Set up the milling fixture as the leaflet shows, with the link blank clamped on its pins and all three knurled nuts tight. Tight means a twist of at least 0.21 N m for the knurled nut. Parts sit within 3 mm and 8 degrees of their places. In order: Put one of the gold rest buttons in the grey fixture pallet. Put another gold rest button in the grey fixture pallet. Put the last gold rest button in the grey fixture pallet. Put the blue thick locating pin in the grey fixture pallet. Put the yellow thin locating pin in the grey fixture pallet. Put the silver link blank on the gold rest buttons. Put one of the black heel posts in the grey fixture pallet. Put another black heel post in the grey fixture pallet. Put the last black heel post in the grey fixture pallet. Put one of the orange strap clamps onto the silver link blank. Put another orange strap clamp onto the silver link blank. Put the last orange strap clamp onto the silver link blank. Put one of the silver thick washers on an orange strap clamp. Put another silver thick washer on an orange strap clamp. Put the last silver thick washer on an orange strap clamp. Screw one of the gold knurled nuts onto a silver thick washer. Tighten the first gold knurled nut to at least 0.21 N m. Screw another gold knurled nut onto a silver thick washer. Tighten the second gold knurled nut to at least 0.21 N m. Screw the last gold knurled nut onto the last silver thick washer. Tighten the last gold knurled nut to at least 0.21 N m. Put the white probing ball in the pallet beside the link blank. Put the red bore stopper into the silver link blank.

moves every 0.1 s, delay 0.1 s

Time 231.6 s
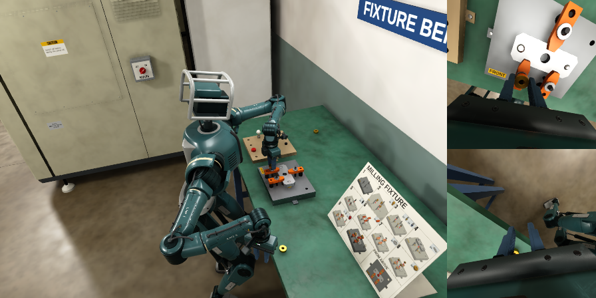C535 R513755433499600500411499545026e441712417 L537745557501600500524500403027e554697629

Re500499500 L499502500501558501500
L499502500501558501500
L499502500501559501500e500503497
L499502500501559500500
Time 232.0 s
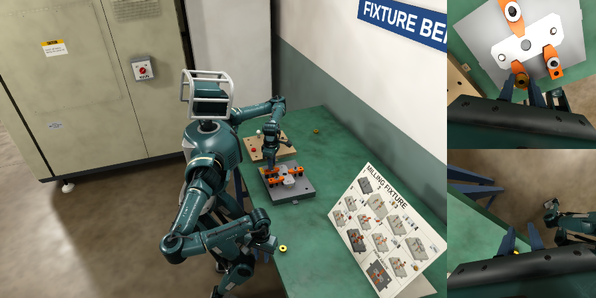C535 R513755433499600500411499545026e440711417 L537745557501600500445500417027e554699629

L499502500501559500500
L499502500501558500500
L499502500501558500500
L499502499501557500500
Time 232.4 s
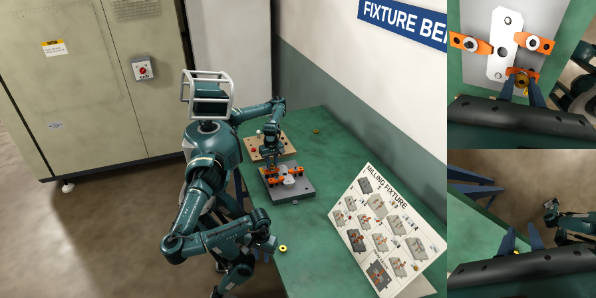C535 R513755433499600500411499545026e440711417 L537745556501600500401501485027e554700629

L499502499501558500500e501502499
L499502499501558500500
L499502499501558500500
L499502499501559500500
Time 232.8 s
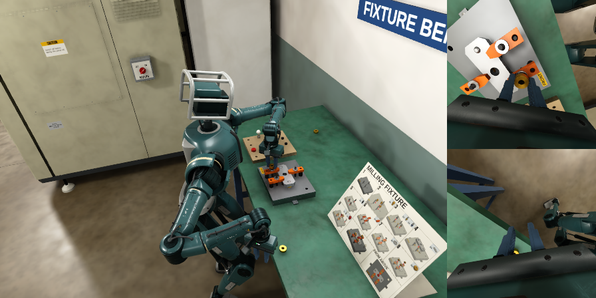C535 R513755433499600500411499545026e441711417 L537745556501600500421501562027e554701629

L499502499501558501500
L499502499501558501500
L499502499500558501500e500502501
Re500500500 L499502499500559501500
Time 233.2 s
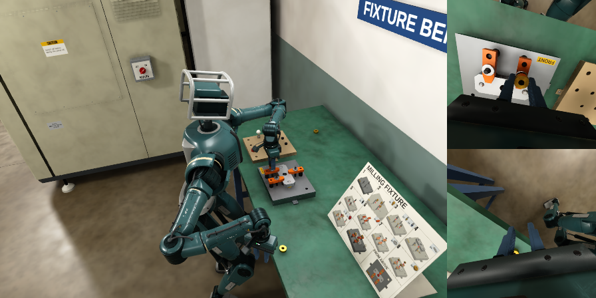C535 R513755433499600500411499545026e441711417 L537745557501600500491500600027e554702628

L499502499501559501500
L499502499501559501500
L499502499501559501500
L498502499500559501500
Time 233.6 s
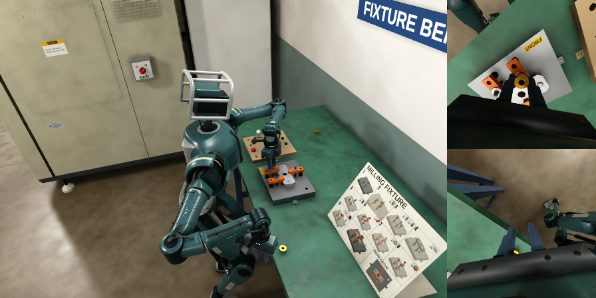C535 R513755433499600500411499545026e441711417 L537745557501600500567499574027e554703628

L499502499500559501500
L499502500500555501500
L499502500500535501500
hold
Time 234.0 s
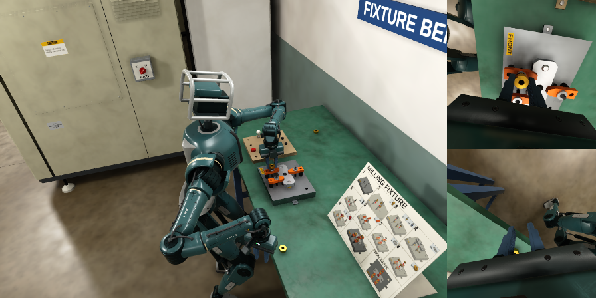C535 R513755433499600500411499545026e441711417 L537745557501600500600499502027e554704628

L499501499500503500500
hold
L499502500500500501514
L499502500500500501510
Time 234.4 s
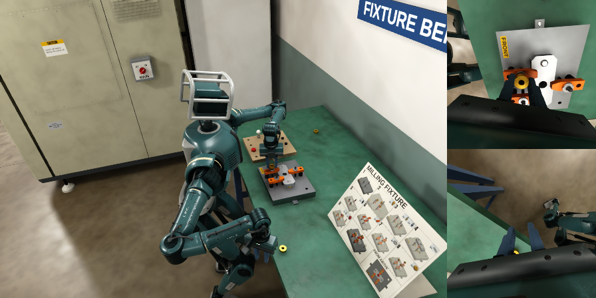C535 R513755433499600500411499545026e441711417 L537745557501600500599499490027e554704628

L500501500500500500500
hold
L500500500500497500500
L500500500500479500500
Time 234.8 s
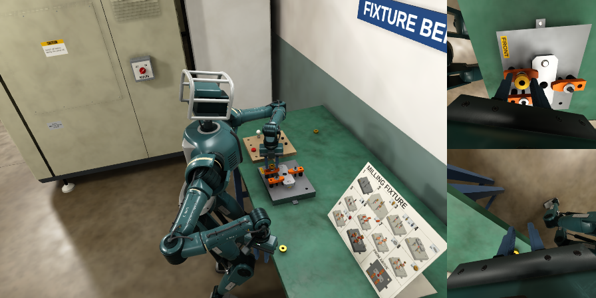C535 R513755433499600500411499545026e441711417 L537746557500600500599500490037e554705628

L500499500500459500500e500494500
L500499500500447500500
L500500500500446499500
L500500500500446499500
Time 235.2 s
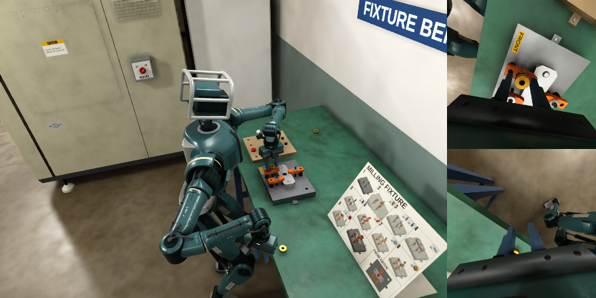C535 R513755433499600500411499545026e441711417 L537746557500600500588500547037e554703628

L500499500500447500500
L500500500499446500500
L500500500499446499500
L500500500500445499500e500495499
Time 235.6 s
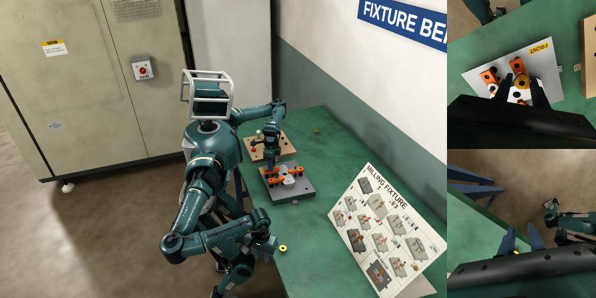C535 R513755433499600500411499545026e440711417 L537746557501600500531500595037e554703628

Re500502500 L500500499500446500500
L500500499500446500500e501496501
L500500500499445500500
L500498500499445500500
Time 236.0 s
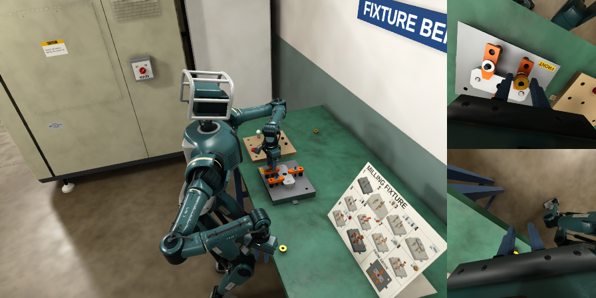C535 R513755433499600500411499545026e440712417 L537746556501600500455500589037e554702628

L500500500500446500500
L500500500500446500500
L500500500500447500500
L500500500500447500500e501494501
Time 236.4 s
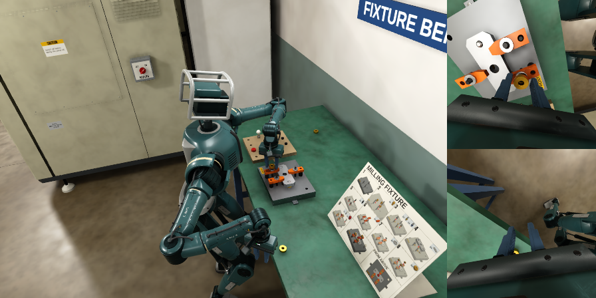C535 R513755433499600500411499545026e441711417 L537745556501600500405501532037e554701628

L500500500500446500500
L500500500499446500500
L500499500499445499500
L500499500500445499500
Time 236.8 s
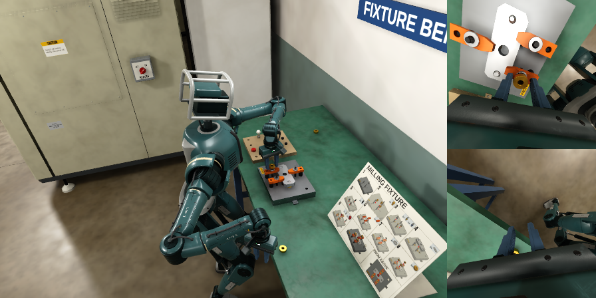C535 R513755433499600500411499545026e441711417 L537745556501600500410501456037e554699629

L500500500500446500500
L500500500499447500500
L500500501499446500500
L500500501500446500500e499492500
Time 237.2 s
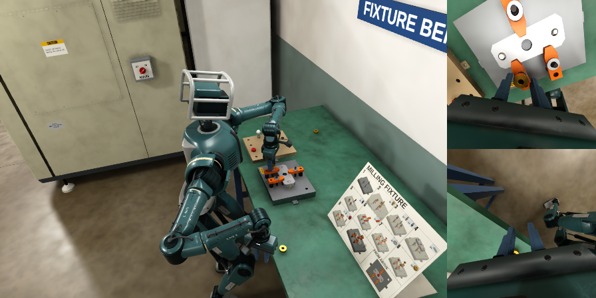C535 R513755433499600500411499545026e441711417 L537745556501600500466501406037e554698629

Re500499500 L500500500500446500500
L500499500499446500500
L500499500499449500500
L500501500500468500500
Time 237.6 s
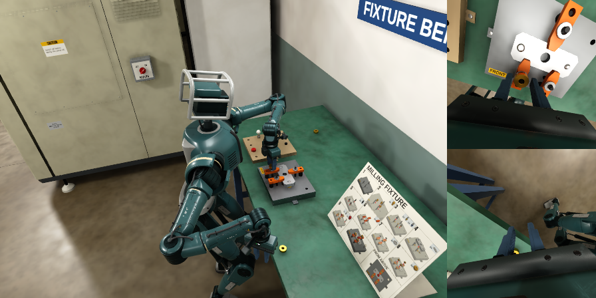C535 R513755433499600500411499545026e441711417 L537745557501600500541500409037e554695629

L500500500500487500500
hold
L500500500500500500463
hold
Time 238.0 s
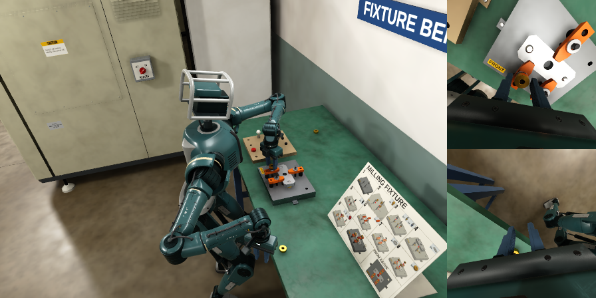C535 R513755433499600500411499545026e441711417 L537745557500600500559500419037e554695630

hold
hold
L500500500500504500500
L500500500500522500500
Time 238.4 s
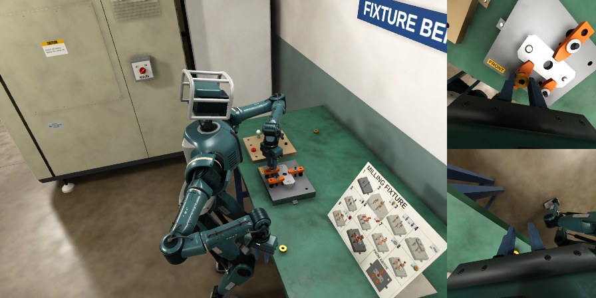C535 R513755433499600500411499545026e440711417 L537745557500600501558500419027e554695629

L500500500500541500500
L500500500500552500500
L500500500500554500500
L500500500501555500500
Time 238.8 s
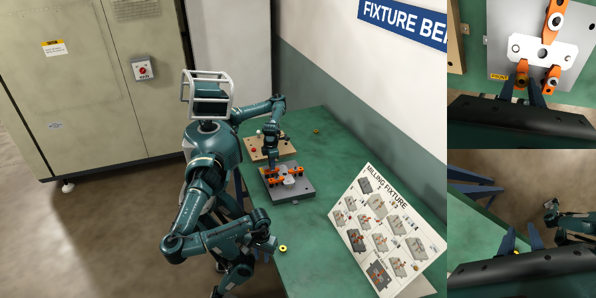C535 R513755433499600500411499545026e440711417 L537745557501600500504500400027e554696629

L500500500501554500500
L499500499501553501500
L499500499501554500500
L499500499501554500500
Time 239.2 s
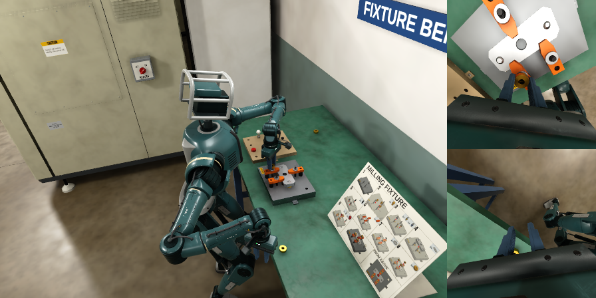C535 R513755433499600500411499545026e440711417 L537745557501600501433501426027e554698629

L499500499501554500500
L499500499501554500500
L499500499500555501500e500500499
L499500499500555501500
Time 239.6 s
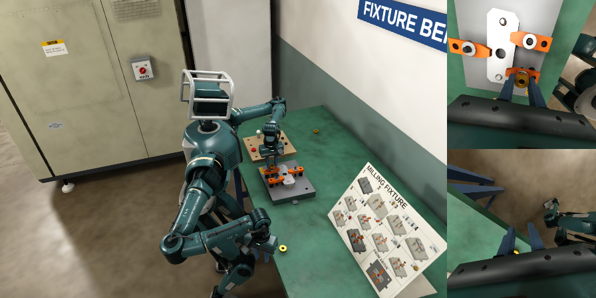C535 R513755433499600500411499545026e440711417 L537745557501600501400501493027e554700629

L499500499501555500500
L499500499501554500500
L499500499501554501500
L498500499500554501500
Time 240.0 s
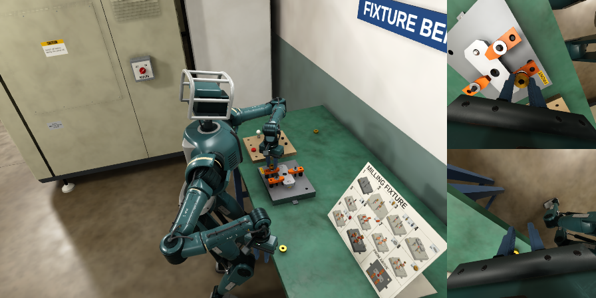C535 R513755433499600500411499545026e441711417 L537745557501600500425501566027e554701629

L498500499500554501500
L498500499501555501500
L498500499501555501500
L498500499501555501500e501499500
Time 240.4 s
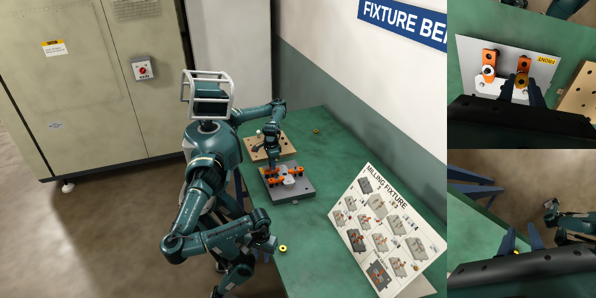C535 R513755433499600500411499545026e441711417 L537745557501600500492500600027e554702628

Re500500500 L498500499501555501500
L498500500501554501500
L498500500501554501500
L498500500501554501500
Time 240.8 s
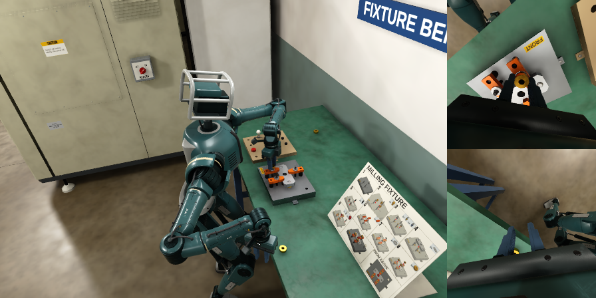C535 R513755433499600500411499545026e441711417 L537745557501600500565499576027e554702628

L498500500501554501500
L499500500501555500500
L499500500501551500500
L499500501501532501500
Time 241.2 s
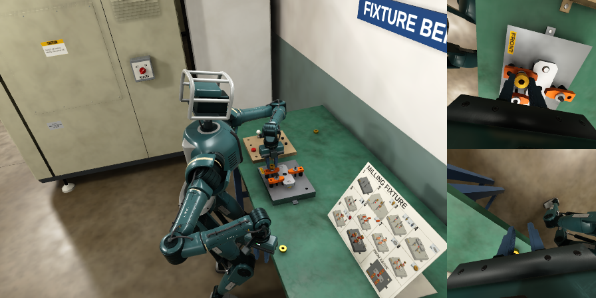C535 R513755433499600500411499545026e441711417 L537745557501600500600499509027e554704628

hold
L499500501500502500500
hold
hold
L499500500500500500515
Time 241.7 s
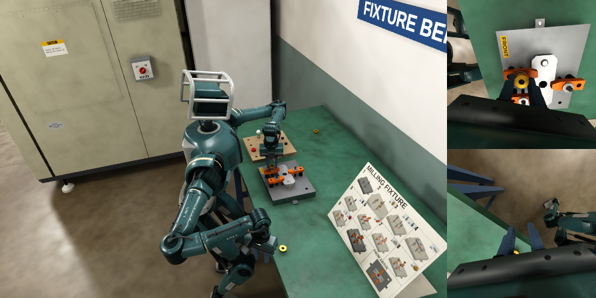C535 R513755433499600500411499545026e441711417 L537745557501600500599499490027e554704628

L499500500500500500510
L500500500
hold
L501500500500496500500
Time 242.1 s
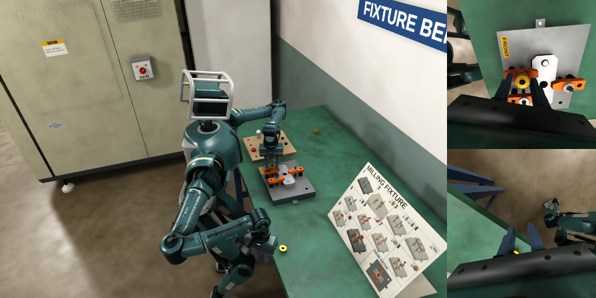C535 R513755433499600500411499545026e441711417 L537745557501600500599499489037e554704628

L500500500500478500500
L500500500500459500500
L500500500500449500500
L500500500500447500500e500496500
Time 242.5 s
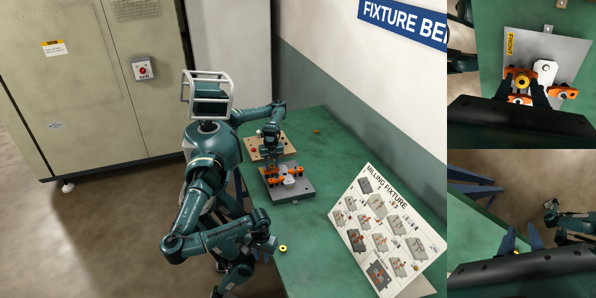C535 R513755433499600500411499545026e441711417 L537745557501600500598499519037e554704628

L500500500500446500500
L500500500499445500500
L500500500499445500500
L500499500500446500500
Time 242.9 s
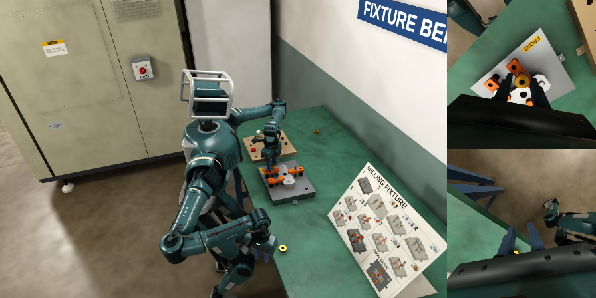C535 R513755433499600500411499545026e440711417 L537746557500600500557500582037e554703628

L500500500500447500500e500494498
L500500500500446499500
L500500500500445499500
L500500500500446500500
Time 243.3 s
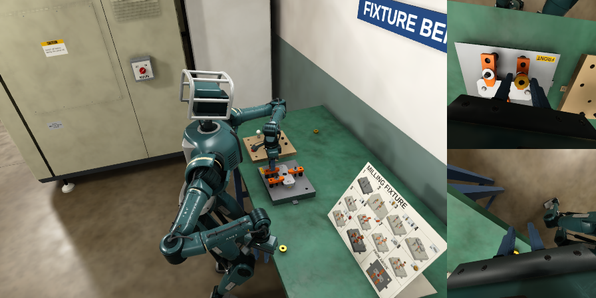C535 R513755433499600500411499545026e440711417 L537745556501600500482500598037e554702629

L500500500500446500500
L500500500499446500500
L500500500499446500500
L500500500500446500500e501494501
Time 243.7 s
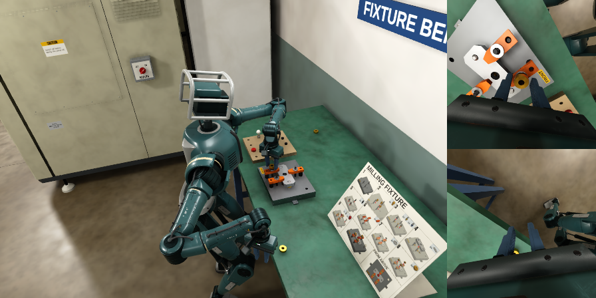C535 R513755433499600500411499545026e441711417 L537745556501600500419501558037e554701628

L500499500500446500500
L500499500500447500500
L500500500500446500500
L500500500500446500500
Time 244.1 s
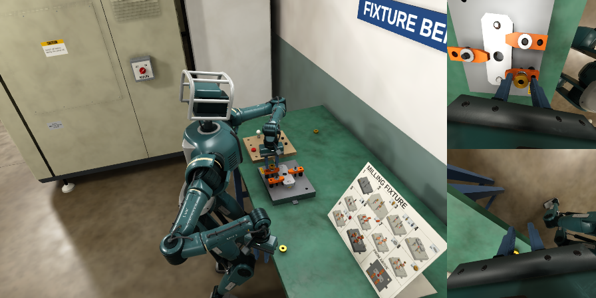C535 R513755433499600500411499545026e441712417 L537745556501600501401501484037e554699629

L500500500499446499500
L500500500499446499500
L500500500500445500500
L500500500500446500500
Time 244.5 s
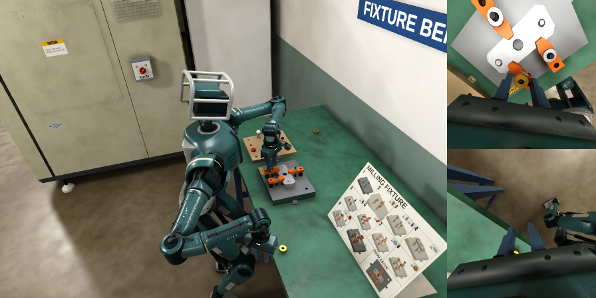C535 R513755433499600500411499545026e441712417 L537745556501600500441501420037e554698629

L500500500500446500500
L500500500499446500500
L500500500499446500500e499494501
L500500500500450500500
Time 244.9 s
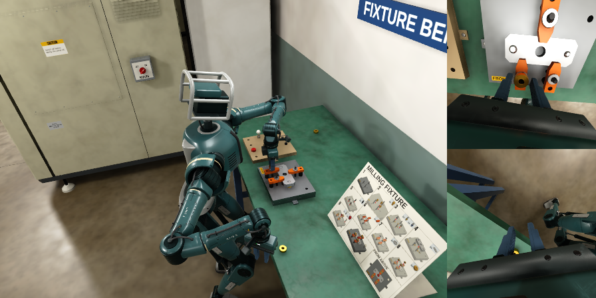C535 R513755433499600500411499545026e441712417 L537745557500600501515501401037e554698629

L500500500500468500500
hold
hold
L500500500500500500463
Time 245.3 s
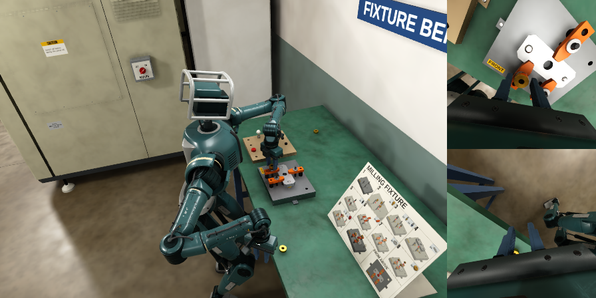C535 R513755433499600500411499545026e441711417 L537745557500600501559500419037e554696629

hold
hold
hold
L500500500500504500500
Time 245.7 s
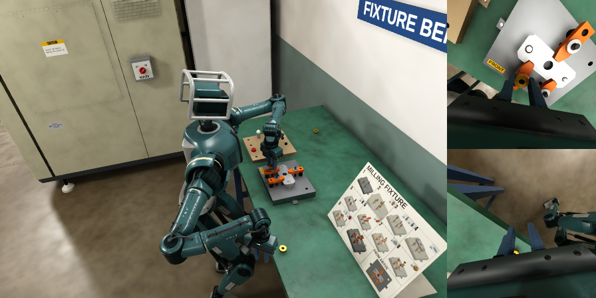C535 R513755433499600500411499545026e440711417 L537745557500600501559501419028e554696629

L500500500500522500500
L500500500500541500500
L500500500500551500500
L500500500500553500500
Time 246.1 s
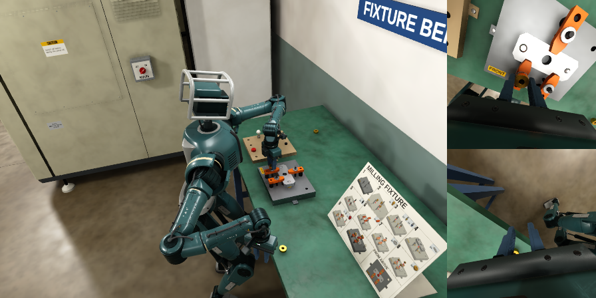C535 R513755433499600500411499545026e440711417 L537745557500600501532501405027e554697629

L500500500500554500500
L500500499501555500500e501501499
L500500499501555500500
L499500499500555500500
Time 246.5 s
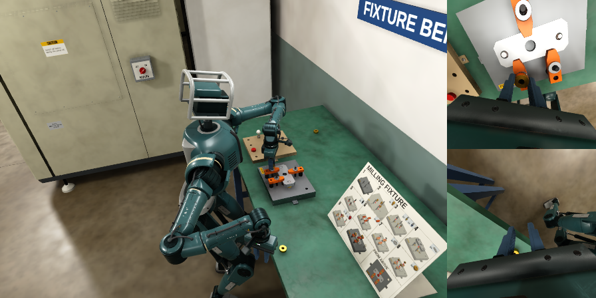C535 R513755433499600500411499545026e441711417 L537745557501600501457501410027e554698629

L499500499500554500500
L499500499501554500500
L499500499501554500500
L499500499501554500500e501499499
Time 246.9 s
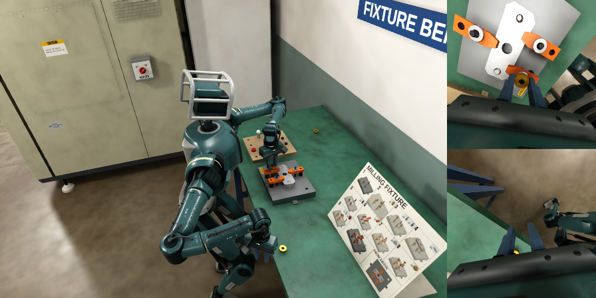C535 R513755433499600500411499545026e441711417 L537745557501600500406501466027e554700629

L499500499501555500500
L499500499501555501500
L499500499501555501500
L499500499500554501500
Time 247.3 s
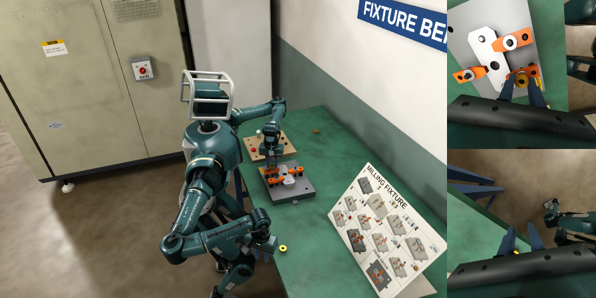C535 R513755433499600500411499545026e441712417 L537745557501600501409501541027e554700629

L499500499500554501500
L499500499500555501500
L498500499500555501500e500500500
L498500499501554501500
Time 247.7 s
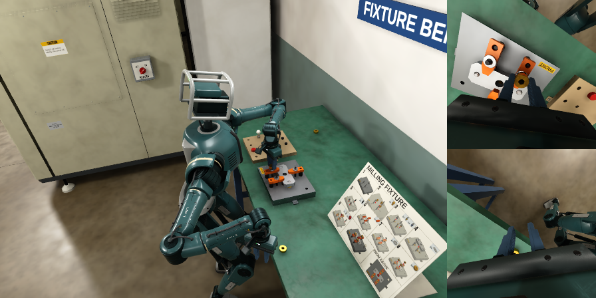C535 R513755433499600500411499545026e441712417 L537745557501600500465500594027e554702629

L498500499501555501500
L498500500501555501500
L498500500501554501500
L499500500501554500500
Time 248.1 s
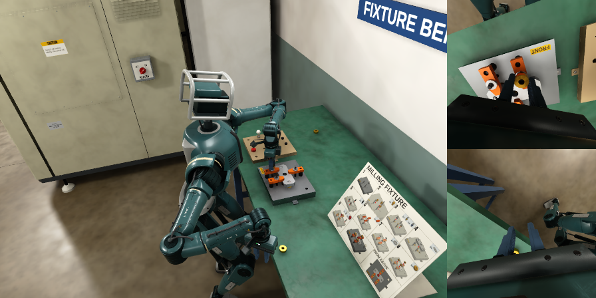C535 R513755433499600500411499545026e441711417 L537746557501600500540500591027e554703628

L499500500501554500500
L499500500501555500500
L499500500501554500500e500500499
L499500500501551500500
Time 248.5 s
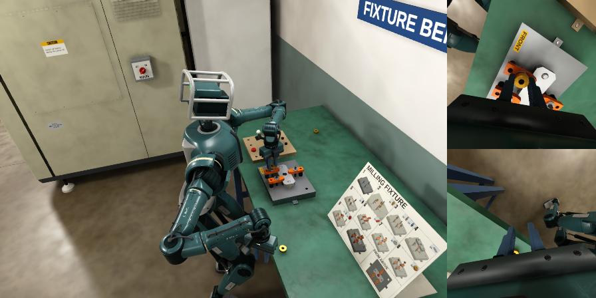C535 R513755433499600500411499545026e441711417 L537746557501600500593499538027e554704628

L499500500501532500500
L499500500501513500500
hold
hold
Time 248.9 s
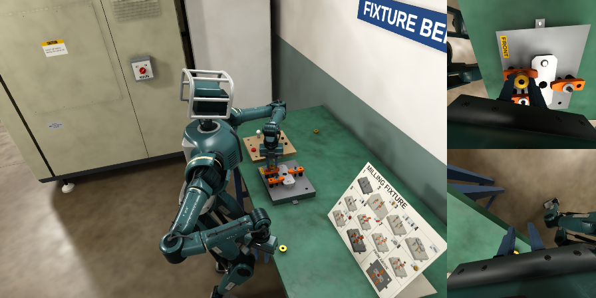C535 R513755433499600500411499545026e440710417 L537746557501600500599499489027e554704628

L499500500500500501514
L499500500500500501510
L500500500500499500500
hold
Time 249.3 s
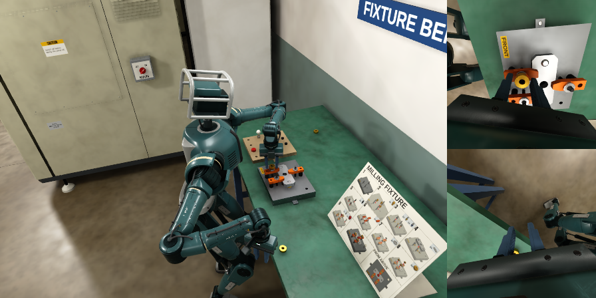C535 R513755433499600500411499545026e440710417 L537746557500600500599500489037e554704628

L500500500500496500500
L500500500500478500500
L500500500500459500500
L501500501500448500500e500494502
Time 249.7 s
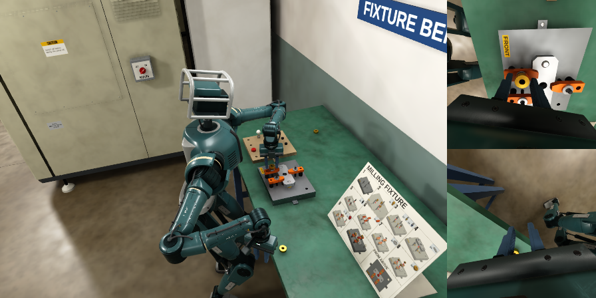C535 R513755433499600500411499545026e440710417 L537746557500600500600500501037e554704628

L501500501500446500500
L500499500500446499500
L500499499500445499500
L500500500500446500500
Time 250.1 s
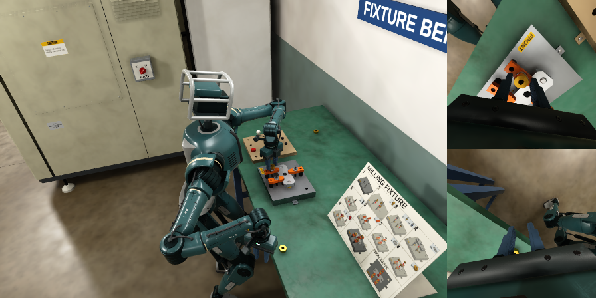C535 R513755433499600500411499545026e440711417 L537746557500600500571499570037e554703628

L500500500499446500500
L499500500499446500500
L499500500500447500500
L500500500500447500500
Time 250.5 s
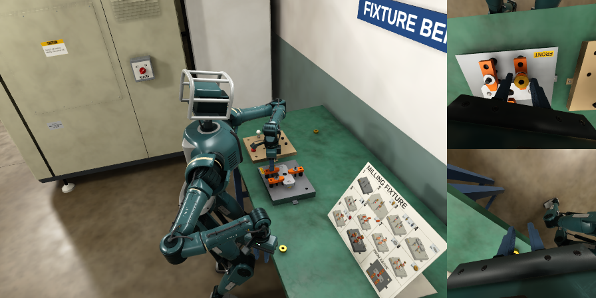C535 R513755433499600500411499545026e441711417 L537745557501600500502500600037e554702629

L500500500500446500500
L500501500500445500500e500495501
L500501500500446500500
L501500500500446499500
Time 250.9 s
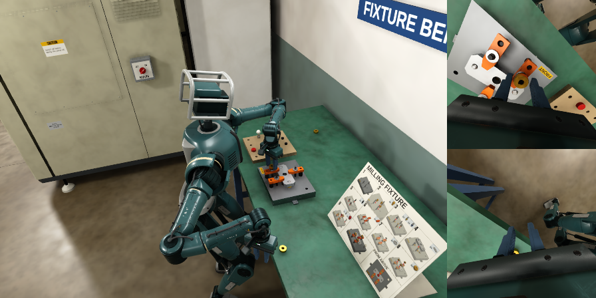C535 R513755433499600500411499545026e441711417 L537746556500600500431500573037e554701629

L500499500500446499500
L499500499500446500500
L499500499499445500500
L500500500499446500500
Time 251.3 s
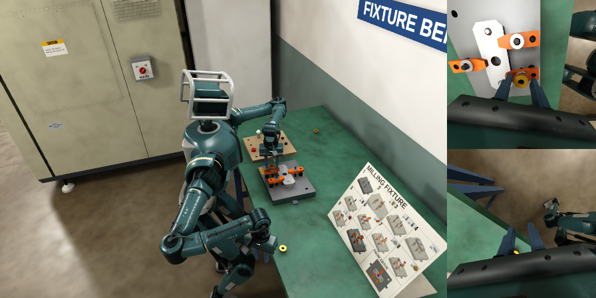C535 R513755433499600500411499545026e441711417 L537746556501600501400501504037e554700628

L500500500500447500500
L500500500500446500500e501495500
L500500500500446500500
L500500500499445500500
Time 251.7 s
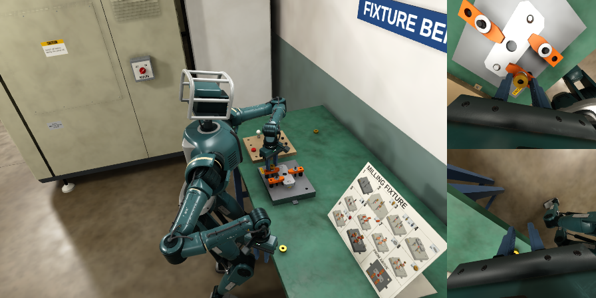C535 R513755433499600500411499545026e440711417 L537746556501600501426501433037e555699628

L500500500499446500500
L500500500500446499500
L500500501500446499500e500495502
Re500502500 L500500500500446500500
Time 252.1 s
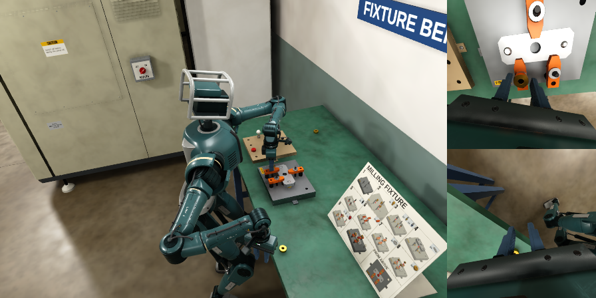C535 R513755433499600500411499545026e440711417 L537746556501600501495501400037e554698629

L500500500499450500500e499494501
L500501500499467500500
hold
L500500500500498500500
